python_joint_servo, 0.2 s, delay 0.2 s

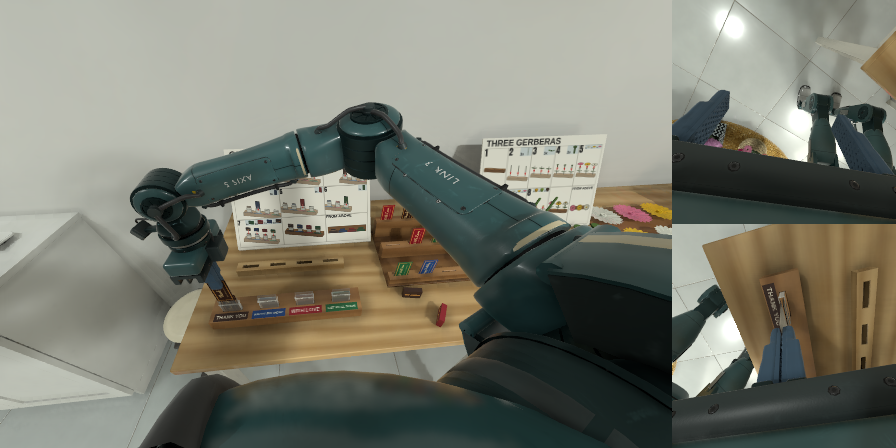R joints 97 4 -103 81 -80 79 8, 445 53 143, -2 1 -100, 92 -38 -2, 0. L joints 85 85 -75 120 94 -98 36, 352 378 213, 0 0 -100, 0 -100 0, 110. Torso joints 380. Base. Head -28 42. Camera 103 -39 535, 65 -35 -67, -47 -88 0
right.servo_j([1.687, 0.068, -1.795, 1.422, -1.396, 1.372, 0.146])
right.gripper.move(0.000)
left.servo_j([1.480, 1.476, -1.316, 2.095, 1.647, -1.714, 0.624])
left.gripper.move(0.110)
torso.move(0.380)
base.move(0.000, 0.000, 0.000)
head.move(-0.490, 0.734)

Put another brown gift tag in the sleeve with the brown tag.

right.servo_j([1.679, 0.068, -1.802, 1.420, -1.404, 1.364, 0.145])
